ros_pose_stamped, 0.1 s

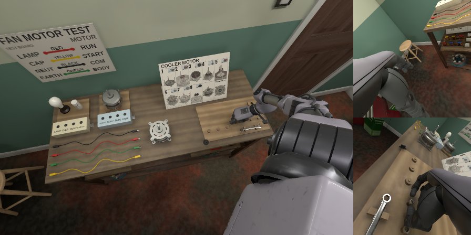R 97 -591 20, 0 0 -100, 81 59 0, 10, tips 16 29 109, 22 64 110, 5 43 74, -11 40 66, -27 38 59. L 265 414 198, 0 0 -100, -99 -14 0, 96, tips 15 12 123, 26 -105 124, 5 -106 125, -16 -106 122, -40 -102 103. Base. Head -57 65. Camera 193 -51 953, 23 -35 -91, -84 -54 0
right_pose: {position: {x: 0.0973, y: -0.5909, z: 0.0196}, orientation: {x: -0.453, y: -0.891, z: 0.000, w: 0.000}}
right_gripper: {position: 0.0100}
right_thumb: {thumb_x: 0.0156, thumb_y: 0.0287, thumb_z: 0.1086}
right_index: {index_x: 0.0224, index_y: 0.0642, index_z: 0.1098}
right_middle: {middle_x: 0.0050, middle_y: 0.0431, middle_z: 0.0744}
right_ring: {ring_x: -0.0113, ring_y: 0.0397, ring_z: 0.0660}
right_little: {little_x: -0.0271, little_y: 0.0379, little_z: 0.0594}
left_pose: {position: {x: 0.2653, y: 0.4143, z: 0.1975}, orientation: {x: 0.755, y: -0.656, z: -0.001, w: 0.001}}
left_gripper: {position: 0.0960}
left_thumb: {thumb_x: 0.0150, thumb_y: 0.0120, thumb_z: 0.1231}
left_index: {index_x: 0.0259, index_y: -0.1055, index_z: 0.1244}
left_middle: {middle_x: 0.0050, middle_y: -0.1062, middle_z: 0.1253}
left_ring: {ring_x: -0.0161, ring_y: -0.1063, ring_z: 0.1217}
left_little: {little_x: -0.0397, little_y: -0.1020, little_z: 0.1032}
base: {forward: 0.0000, left: 0.0000, turn_left: 0.000}
head: {pan: -0.995, tilt: 1.134}

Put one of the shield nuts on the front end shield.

right_pose: {position: {x: 0.0975, y: -0.5910, z: 0.0197}, orientation: {x: -0.453, y: -0.891, z: 0.000, w: 0.000}}
right_gripper: {position: 0.0028}
right_thumb: {thumb_x: 0.0156, thumb_y: 0.0336, thumb_z: 0.1086}
right_index: {index_x: 0.0225, index_y: 0.0598, index_z: 0.1098}
right_middle: {middle_x: 0.0050, middle_y: 0.0433, middle_z: 0.0747}
right_ring: {ring_x: -0.0113, ring_y: 0.0398, ring_z: 0.0664}
right_little: {little_x: -0.0269, little_y: 0.0380, little_z: 0.0594}
left_pose: {position: {x: 0.2654, y: 0.4142, z: 0.1975}, orientation: {x: 0.755, y: -0.656, z: -0.001, w: 0.001}}
left_thumb: {thumb_x: 0.0150, thumb_y: 0.0119, thumb_z: 0.1231}
left_index: {index_x: 0.0259, index_y: -0.1054, index_z: 0.1244}
base: {forward: 0.0001, left: 0.0002, turn_left: 0.000}
